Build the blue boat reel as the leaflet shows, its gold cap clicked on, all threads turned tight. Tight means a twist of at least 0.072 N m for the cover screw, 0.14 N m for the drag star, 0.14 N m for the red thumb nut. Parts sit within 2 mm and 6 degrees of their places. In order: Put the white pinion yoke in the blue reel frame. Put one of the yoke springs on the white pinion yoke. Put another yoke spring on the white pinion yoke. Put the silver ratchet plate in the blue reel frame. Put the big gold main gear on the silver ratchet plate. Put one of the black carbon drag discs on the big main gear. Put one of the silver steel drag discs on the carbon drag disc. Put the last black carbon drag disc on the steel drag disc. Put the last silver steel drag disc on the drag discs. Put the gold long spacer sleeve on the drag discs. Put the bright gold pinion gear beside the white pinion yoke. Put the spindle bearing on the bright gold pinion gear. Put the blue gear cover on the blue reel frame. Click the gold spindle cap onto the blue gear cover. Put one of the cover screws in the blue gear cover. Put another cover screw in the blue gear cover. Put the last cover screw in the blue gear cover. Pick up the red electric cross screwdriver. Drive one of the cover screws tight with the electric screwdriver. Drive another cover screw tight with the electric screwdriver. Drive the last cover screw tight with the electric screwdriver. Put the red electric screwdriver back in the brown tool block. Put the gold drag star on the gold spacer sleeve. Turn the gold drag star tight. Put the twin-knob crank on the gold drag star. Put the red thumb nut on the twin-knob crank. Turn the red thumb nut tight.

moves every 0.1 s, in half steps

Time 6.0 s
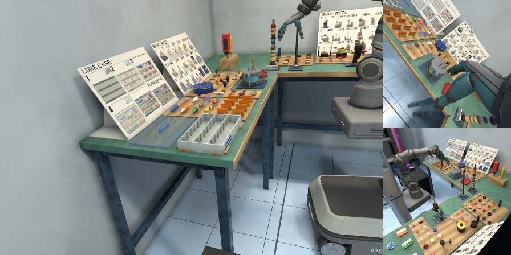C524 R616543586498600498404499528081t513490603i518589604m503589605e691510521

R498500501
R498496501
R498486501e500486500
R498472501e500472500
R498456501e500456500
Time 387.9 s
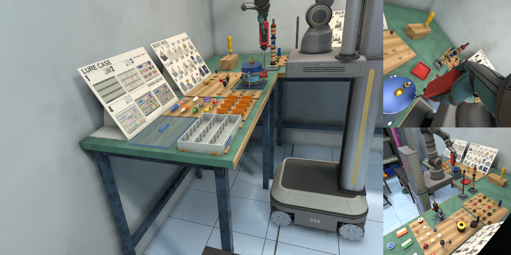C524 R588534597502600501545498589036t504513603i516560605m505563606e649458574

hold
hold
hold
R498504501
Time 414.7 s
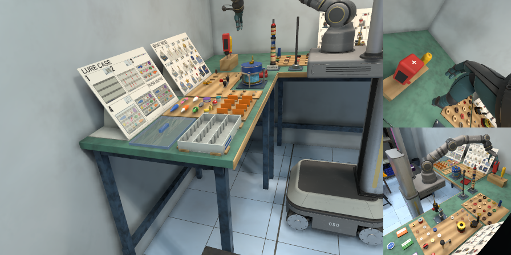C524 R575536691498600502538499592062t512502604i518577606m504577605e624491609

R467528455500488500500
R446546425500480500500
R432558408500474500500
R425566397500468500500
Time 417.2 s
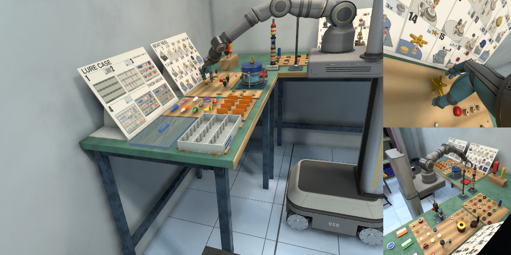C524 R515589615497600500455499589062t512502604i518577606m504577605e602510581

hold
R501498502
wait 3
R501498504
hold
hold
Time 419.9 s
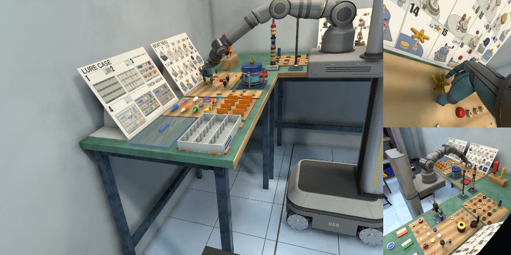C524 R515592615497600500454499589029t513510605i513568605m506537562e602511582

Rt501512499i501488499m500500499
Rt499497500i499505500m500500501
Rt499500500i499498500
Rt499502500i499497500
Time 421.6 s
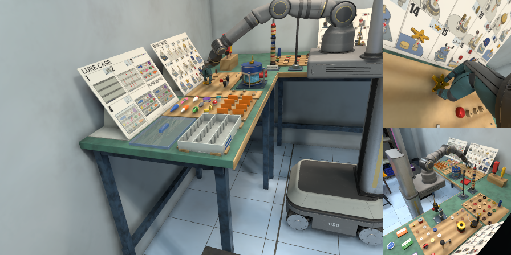C524 R515592615497600500454499589011t513522604i513555605m506537558e602511582

Rt500506499m500500497
Rt500507499i501493498
R501498502t500508499i501492498m500500498
R501492502m500501498
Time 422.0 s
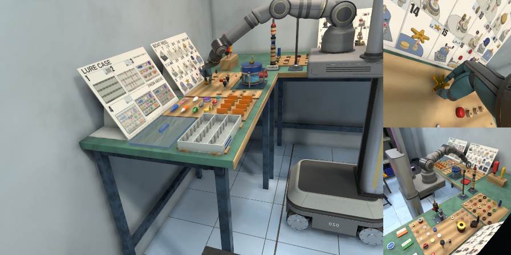C524 R515592615497600500453499589011t513523604i513554605m506537555e602511582

R503480501t500508498i501492498
R514462500500498500500t500509498i501491498
R529444497500496500500m500500499
R555430492500494500500t500507498i501493498
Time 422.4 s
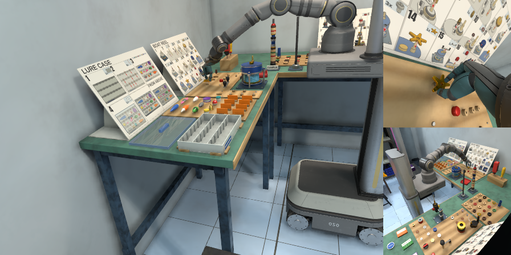C524 R517588615497600500453498588010t513523604i513554605m506538553e603506582

R579422485500492500500t500506498
R597416480499492498500t500508498i501492498m500500501e570364489
R608414477499490498500t500509498i501491498e583370487
R612412477499490498500t501511497i502490497m499500500e593378487
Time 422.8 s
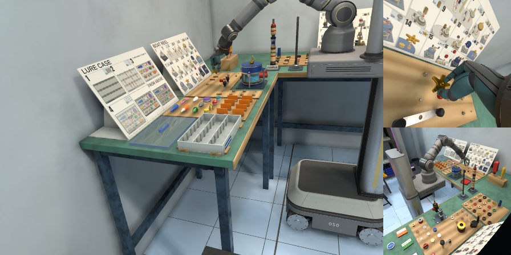C524 R529575612496600500449498586010t512523604i513554605m506538553e612486580

R615414477499490498500t501512497i502488496m500500499
R615414477499490498500t501513497i502487496
R618418478499490498500t502514496
R621426478501490497500i502487496
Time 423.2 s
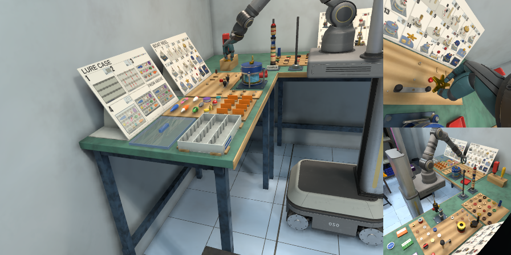C524 R547562609496600499444498583009t512524604i513553605m506538553e628470577

R625438478501490497500
R625460478501490497500t501513496
R622482477499490498500
R599508481499492498500
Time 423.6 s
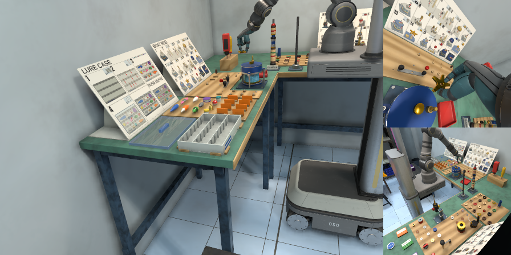C524 R566554605496600500440498580009t513524604i513553605m506538553e646460573

R573524486
R542524493
Rt501509498i502490497
Rt501505499i501494498
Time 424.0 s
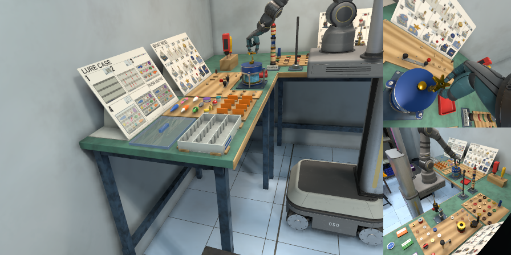C524 R575557603497600499438498578009t513524604i513553605m506538553e652459572

Rm500500501
hold
Rm500500502
hold
hold
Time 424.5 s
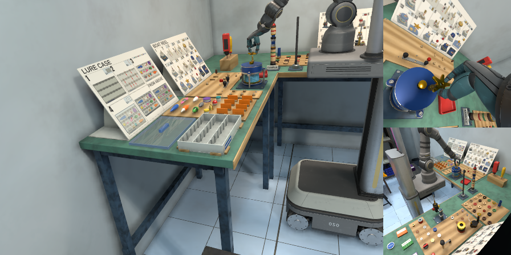C524 R575557603497600499438499578010t513523604i513554605m506537554e652459572

R498502501
hold
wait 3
R498502501
R497506499
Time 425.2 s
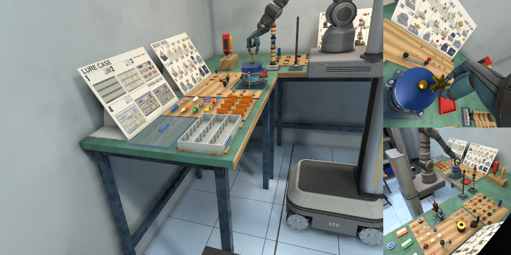C524 R575558603497600499438499578010t513523604i513554605m506537554e652459572

R496508498
hold
R499506498
R500504500
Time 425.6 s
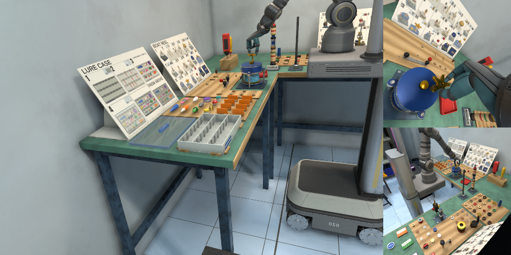C524 R574559602497600499438499578010t513523604i513554605m506537554e650459572

R501506502
hold
R498504501
R498500501t500507498
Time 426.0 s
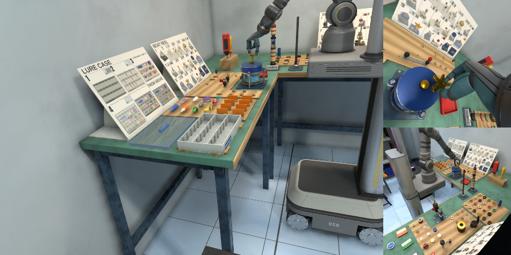C524 R575559602497600499438499578010t513523604i513554605m506537554e650459572

hold
hold
hold
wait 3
R501500502
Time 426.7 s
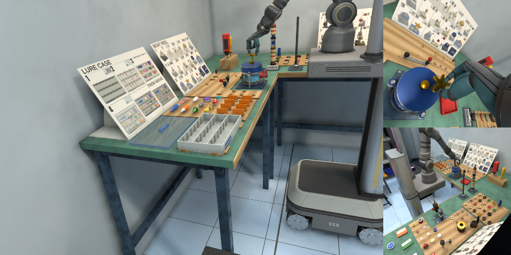C524 R574559602497600499438499578010t512523604i513554605m506538554e650459572

R501502502500498500500
hold
R501504502
R498500501t501507499
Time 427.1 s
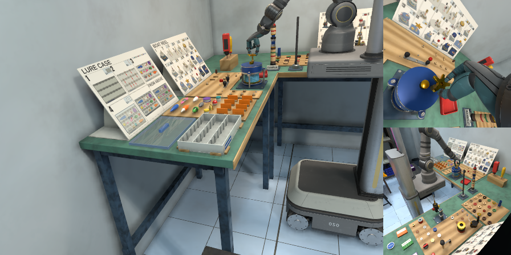C524 R575559602497600499437499578010t513523604i513554605m506538554e650459572

Rt501508498i501493498
Rm500500499
hold
hold
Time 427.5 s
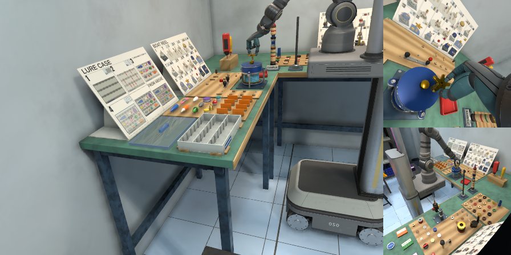C524 R574559602497600499437499578010t513523604i513554605m506538554e650459572

hold
Rt501506499i500494499
R499500503
R499498503m500500501
R501498502
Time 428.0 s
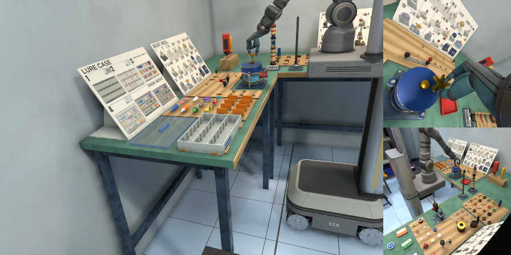C524 R574559602497600499437499578010t513523604i513554605m506537554e650459572

R500496500
R502498499
hold
R500502500
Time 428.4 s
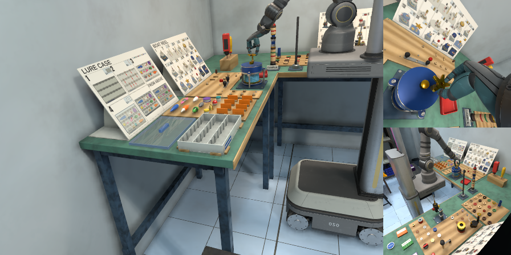C524 R575559602497600499437499578010t513523604i513554605m506537554e651459572

hold
R499504503
R501504502
R501504502
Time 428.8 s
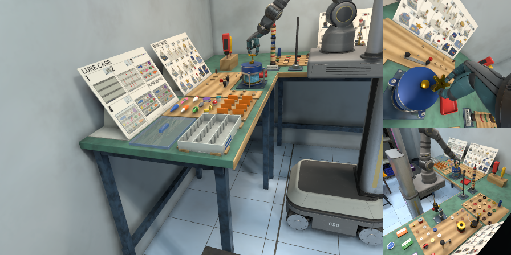C524 R575559602497600499437499578010t513523604i513554605m506537554e650459572

R498500501i501493498
R498498501t500507498
hold
hold
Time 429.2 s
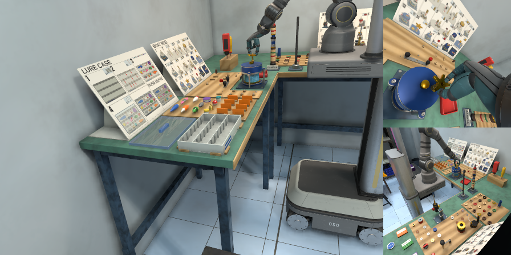C524 R575559602497600499437499578010t513523604i513554605m506537554e650459572

hold
hold
R501500502t501506499
R501502502500502500500
hold
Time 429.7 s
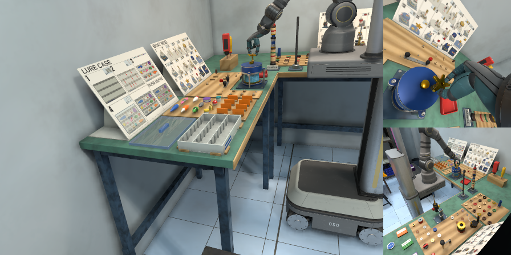C524 R575559602497600499438499578010t513523604i513554605m506537554e650459572

R501504502i501494499
R498500501
hold
hold
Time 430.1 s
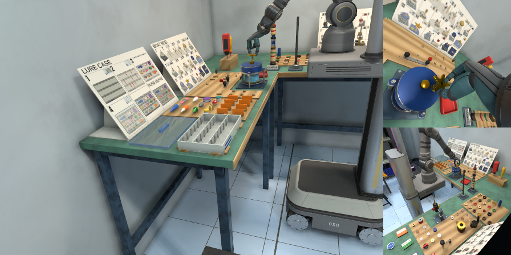C524 R575559602497600499438498578010t513523604i513554606m506537554e650459572

hold
R501500502
hold
hold
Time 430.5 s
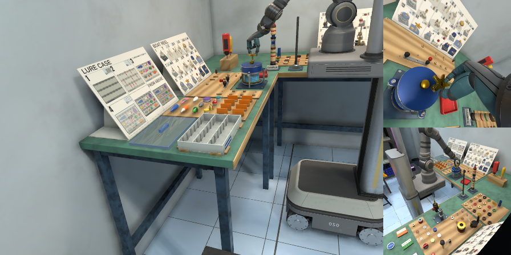C524 R575559602497600499438498578010t513523604i513554606m506537554e650459572

R499498503497500499500
R499496503
hold
R501498502
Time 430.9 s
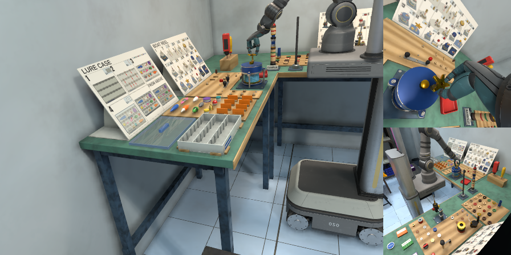C524 R575559602497600498438499578010t513523604i513554606m506537554e651459572

R501500502
R499502503
hold
R498502501
R497500499
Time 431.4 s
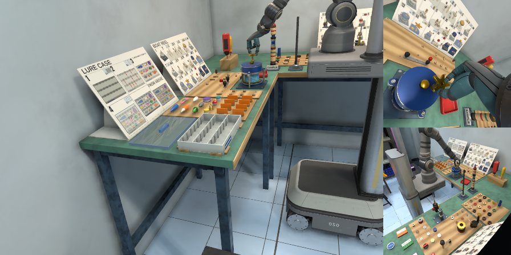C524 R575559602497600498438500578010t513523604i513554606m506537554e650459572

R499500498
hold
R502500499
hold
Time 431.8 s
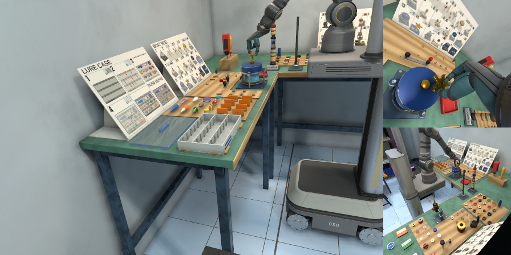C524 R575559602497600498438499578010t513523604i513554606m506537554e650459572

R503500501
R502500503
R501500504
R498502504
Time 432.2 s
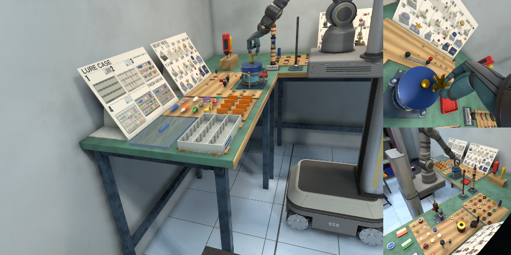C524 R575559602497600498438499578010t513523604i513554606m506537554e651459572

R497504502
hold
R498504501t499507499i501493498
Rt499508498i501492497
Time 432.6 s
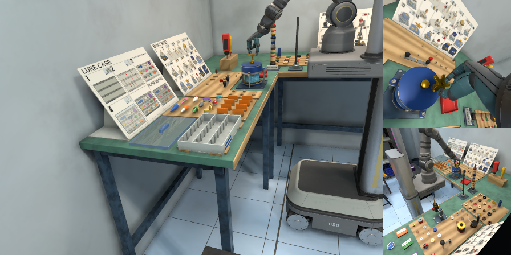C524 R575559602497600498438499578010t513523604i513553606m506537554e650459572

Rt500510497i501490497m500500499
Rt501512497
Rt502513497i502489497
Rt501514496i502487496m500500499
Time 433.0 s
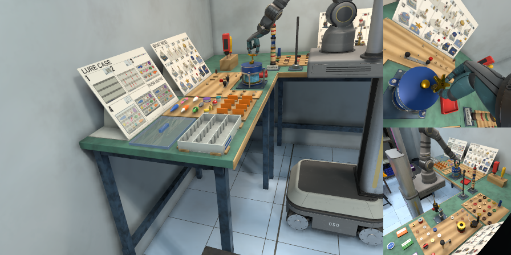C524 R575560602497600498438499578009t512523604i513553605m506537554e650459572

hold
hold
R499498503
R499494503
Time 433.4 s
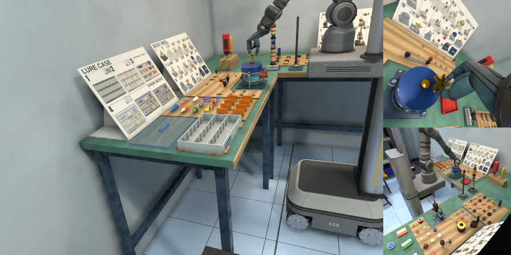C524 R575559602497600498438499578009t512524604i513553605m506537553e650459572

hold
Rt502509498i502491498
R500496500t501506499i501494499
Rm500500501
